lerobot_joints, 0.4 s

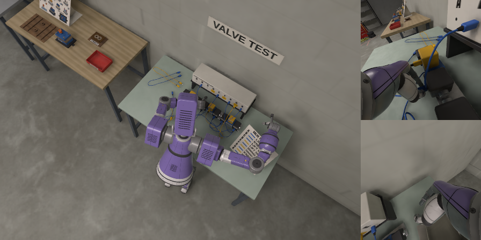R joints 61 101 -40 95 96 -66 78, 420 -521 325, 30 54 -79, 38 -82 -42, 14, tips 15 27 124, 15 68 125, 7 43 74, -10 40 66. L joints 79 16 -87 86 38 -103 155, 507 51 64, 24 -18 -95, -18 -97 14, 0, tips 13 -38 123, 16 -60 125, 7 -45 63, -10 -43 56. Torso joints 494. Base. Camera -582 -171 2198, 39 12 -91, 35 -94 2
{"right_j1.pos": 61.5, "right_j2.pos": 101.5, "right_j3.pos": -40.4, "right_j4.pos": 94.7, "right_j5.pos": 96.3, "right_j6.pos": -65.6, "right_j7.pos": 78.3, "right_grip.pos": 14, "right_thumb_x.pos": 15.2, "right_thumb_y.pos": 26.8, "right_thumb_z.pos": 123.8, "right_index_x.pos": 15.2, "right_index_y.pos": 68.0, "right_index_z.pos": 125.1, "right_middle_x.pos": 6.6, "right_middle_y.pos": 43.3, "right_middle_z.pos": 73.5, "right_ring_x.pos": -9.9, "right_ring_y.pos": 39.7, "right_ring_z.pos": 66.1, "left_j1.pos": 79.5, "left_j2.pos": 15.6, "left_j3.pos": -86.9, "left_j4.pos": 86.4, "left_j5.pos": 37.5, "left_j6.pos": -103.5, "left_j7.pos": 155.4, "left_grip.pos": 0, "left_thumb_x.pos": 13.2, "left_thumb_y.pos": -38.2, "left_thumb_z.pos": 122.9, "left_index_x.pos": 16.4, "left_index_y.pos": -59.8, "left_index_z.pos": 125.0, "left_middle_x.pos": 6.6, "left_middle_y.pos": -44.7, "left_middle_z.pos": 62.8, "left_ring_x.pos": -10.1, "left_ring_y.pos": -42.7, "left_ring_z.pos": 55.9, "t1.pos": 494.1, "forward.pos": 0.0, "left.pos": 0.0, "turn_left.pos": 0.0}

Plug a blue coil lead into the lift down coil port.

{"right_j1.pos": 61.4, "right_j2.pos": 101.0, "right_j3.pos": -40.1, "right_j4.pos": 94.2, "right_j5.pos": 96.0, "right_j6.pos": -65.9, "right_j7.pos": 78.1, "right_grip.pos": 14, "right_thumb_x.pos": 15.4, "right_thumb_y.pos": 26.7, "right_thumb_z.pos": 123.8, "right_index_x.pos": 15.1, "right_index_y.pos": 67.6, "right_index_z.pos": 125.0, "right_middle_x.pos": 6.6, "right_middle_y.pos": 43.4, "right_middle_z.pos": 73.7, "right_ring_x.pos": -9.9, "right_ring_y.pos": 39.8, "right_ring_z.pos": 65.4, "left_j1.pos": 79.8, "left_j2.pos": 14.7, "left_j3.pos": -86.7, "left_j4.pos": 84.6, "left_j5.pos": 37.4, "left_j6.pos": -102.5, "left_j7.pos": 154.6, "left_grip.pos": 0, "left_thumb_x.pos": 21.0, "left_thumb_y.pos": -61.1, "left_thumb_z.pos": 112.9, "left_index_x.pos": 20.7, "left_index_y.pos": -31.9, "left_index_z.pos": 111.6, "left_middle_x.pos": 6.5, "left_middle_y.pos": -44.8, "left_middle_z.pos": 62.8, "left_ring_x.pos": -10.0, "left_ring_y.pos": -42.8, "left_ring_z.pos": 55.9, "t1.pos": 494.2, "forward.pos": -0.2, "left.pos": 0.1, "turn_left.pos": 0.0}
